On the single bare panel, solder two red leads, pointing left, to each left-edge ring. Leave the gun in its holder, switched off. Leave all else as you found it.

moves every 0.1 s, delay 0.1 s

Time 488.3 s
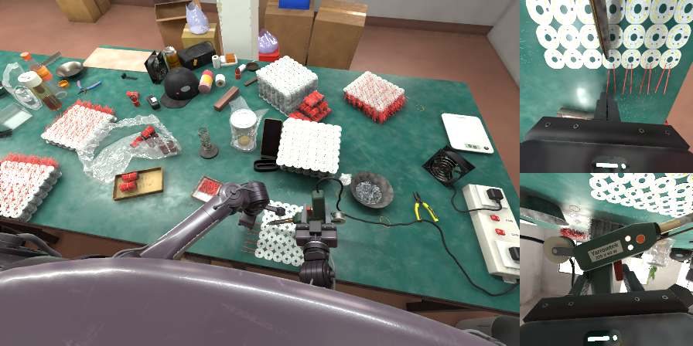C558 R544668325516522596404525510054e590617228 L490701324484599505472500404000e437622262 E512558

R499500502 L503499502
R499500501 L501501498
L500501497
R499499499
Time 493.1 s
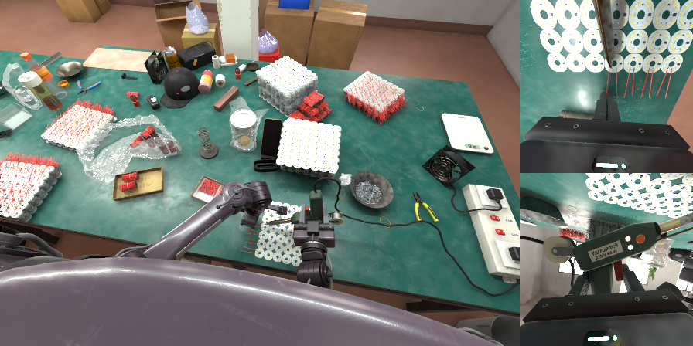C558 R543669325516522596404525510054e588617229 L492702324484599505472500404000e438622263 E512558

R497501499 L499502498
R498504499 L499501499
R499505499
hold
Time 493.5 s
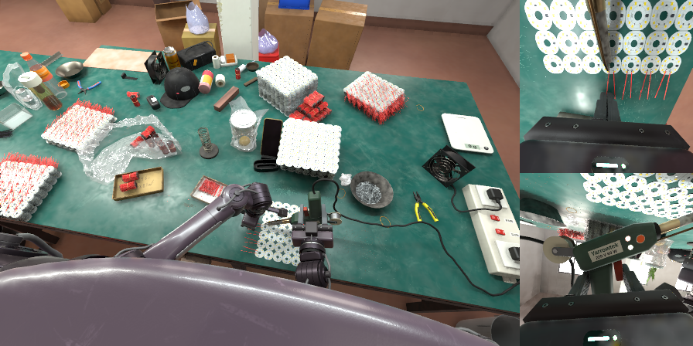C558 R542671325516522596404525510054e587618229 L492703323484599505472500404000e438622263 E512558

R500500499
hold
hold
hold
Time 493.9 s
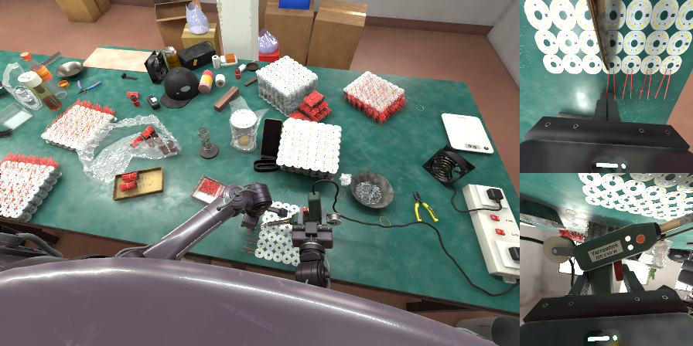C558 R542671325516522596404525510054e587618229 L492703323484599505472500404000e438622263 E512558

hold
hold
hold
hold
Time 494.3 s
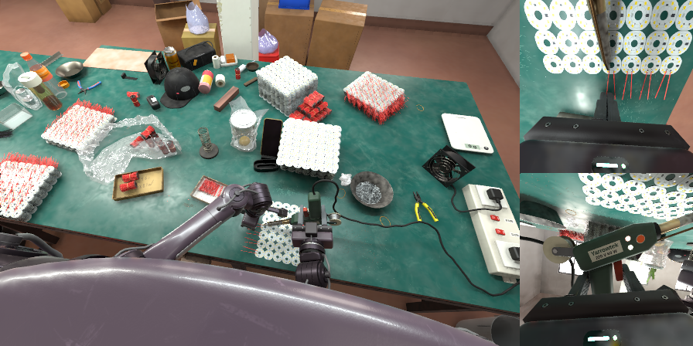C558 R542671325516522596404525510054e587618229 L492703323484599505472500404000e438622263 E512558

hold
hold
hold
R500496498
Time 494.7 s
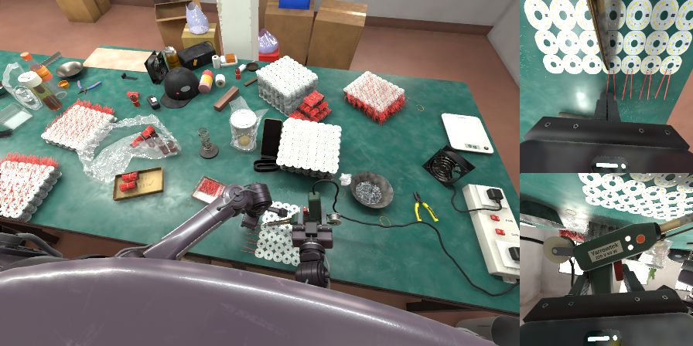C558 R542671325516522596404525510054e587618229 L492703323484599505472500404000e438622263 E512558

R502493498
R506491498
R508492498
R505495498
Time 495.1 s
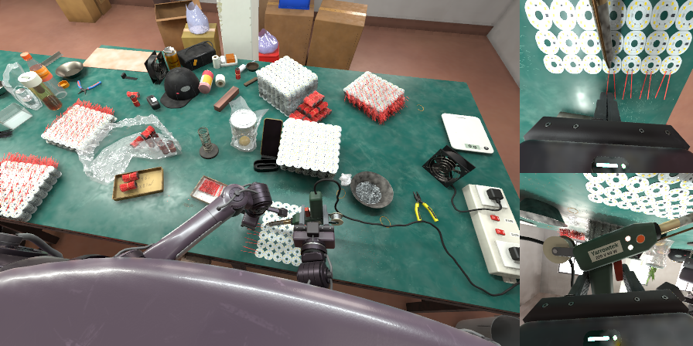C558 R544669325516522596404525510054e589617228 L492703323484599505472500404000e438622263 E512558

hold
hold
hold
L500498499
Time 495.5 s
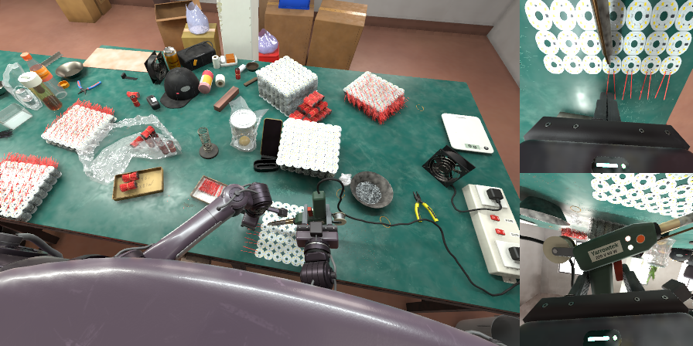C558 R545668324516522596404525510054e590617228 L492703323484599505472500404000e438622263 E512558

L500496499
L498495500
L495497500
L496499500
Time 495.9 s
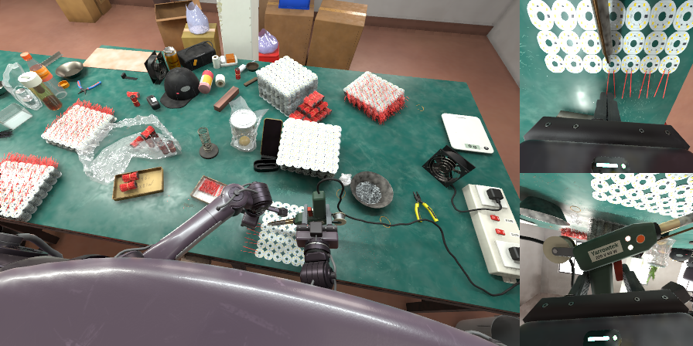C558 R545668324516522596404525510054e590617228 L492701324484599505472500404000e438622262 E512558

hold
hold
hold
R498499500 L500497502
